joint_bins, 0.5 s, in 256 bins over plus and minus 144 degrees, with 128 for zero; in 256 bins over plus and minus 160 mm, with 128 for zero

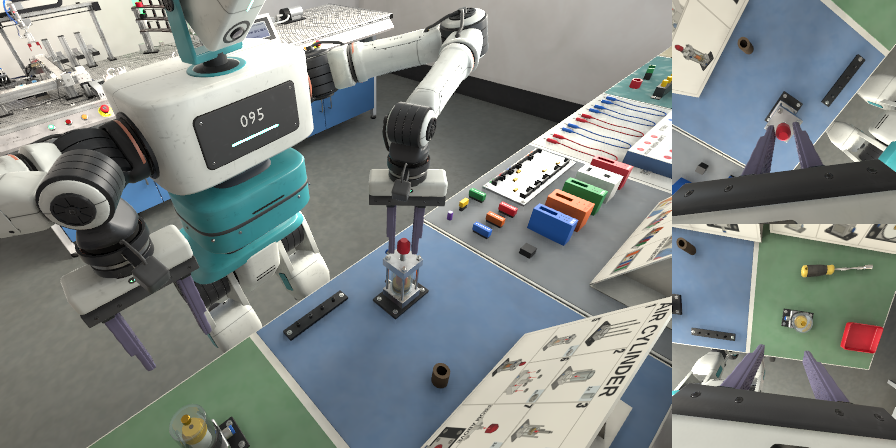R joints 139 73 -121 134 -70 92 63, 304 -288 233, 0 0 -100, -8 -100 0, 71. L joints 107 38 -105 118 -80 80 -155, 381 135 158, 0 1 -100, -79 -61 0, 33. Torso joints 334. Base. Camera 696 -318 684, -57 51 -65, 71 70 -7

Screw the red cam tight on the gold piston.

128 128 128 128 128 128 128 142 128 128 128 128 128 128 149 65 128 128 128 128
